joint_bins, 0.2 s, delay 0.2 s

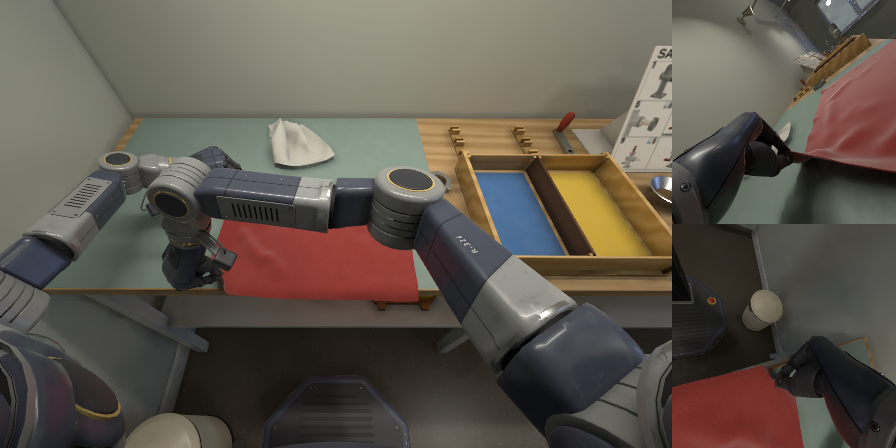R joints -28 76 -78 57 82 -77 -52, 346 242 907, 30 -18 -94, -62 71 -33, 0, tips 14 43 125, 17 50 125, 7 44 67, -10 40 59, -21 39 54. L joints 55 65 -86 53 143 -63 -98, 595 237 911, 28 -50 -82, -30 77 -56, 0, tips 15 -42 124, 17 -51 125, 6 -45 62, -11 -43 56, -22 -42 51. Torso joints 579. Base. Head 0 55. Camera 106 3 1430, 57 0 -82, 0 -100 0

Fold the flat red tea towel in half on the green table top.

138 129 127 148 120 130 148 0 128 128 128 128 128 128 128 129 128 128 129 127 128 128 128 128 134 127 138 123 133 135 2 128 128 128 128 128 128 128 128 128 128 128 128 128 128 128 128 128 128 128 128 128
